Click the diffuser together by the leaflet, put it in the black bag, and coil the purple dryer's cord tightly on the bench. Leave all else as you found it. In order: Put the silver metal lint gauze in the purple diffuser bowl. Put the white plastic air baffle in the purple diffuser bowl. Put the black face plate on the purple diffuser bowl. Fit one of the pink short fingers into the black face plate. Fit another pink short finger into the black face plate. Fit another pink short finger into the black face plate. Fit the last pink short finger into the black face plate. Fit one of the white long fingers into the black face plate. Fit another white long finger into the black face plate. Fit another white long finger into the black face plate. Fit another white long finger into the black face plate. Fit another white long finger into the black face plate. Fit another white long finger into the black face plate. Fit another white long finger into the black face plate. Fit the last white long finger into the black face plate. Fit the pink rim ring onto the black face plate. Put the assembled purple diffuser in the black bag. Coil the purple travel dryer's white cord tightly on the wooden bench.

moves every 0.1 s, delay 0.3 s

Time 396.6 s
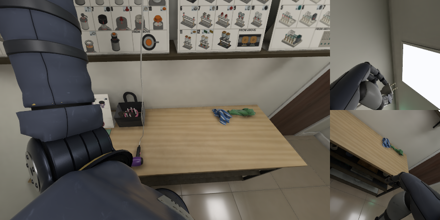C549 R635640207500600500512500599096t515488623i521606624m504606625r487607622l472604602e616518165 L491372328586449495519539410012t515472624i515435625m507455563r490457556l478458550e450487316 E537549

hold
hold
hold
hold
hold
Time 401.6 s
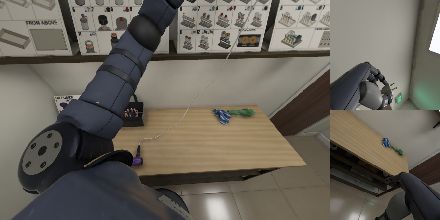C549 R635640207500600500512500599096t515488623i521606624m504606625r487607622l472604602e616518165 L572431357590457495510532406012t515472624i515435625m507455563r490457556l478458550e484525338 E537549

L523526501499502502500
L522527500499502502500e508513499
L521528501498502503500
L521527501498502503500
L521527501498502503500
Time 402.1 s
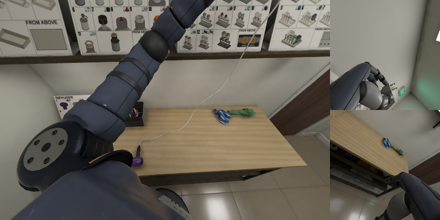C549 R635640207500600500512500599096t515488623i521606624m504606625r487607622l472604602e616518165 L586447359592461492504530405012t515472624i515435625m507455563r490457556l478458550e490533338 E537549

L521528500498502503500
L522528500498502503500
L521528500498502503500e508511497
L521527499499502503500e507510497
L520528500498502502500e509512496
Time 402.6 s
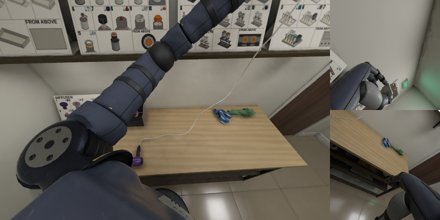C549 R635640207500600500512500599096t515488623i521606624m504606625r487607622l472604602e616518165 L598462359593466490499526403012t515472624i515435625m507455563r490457556l478458550e495540337 E537549

L519527500498503502500
L520528500498503503500
L519528500498502503500
L517528499498502503500
L509517500t500488497i502510498
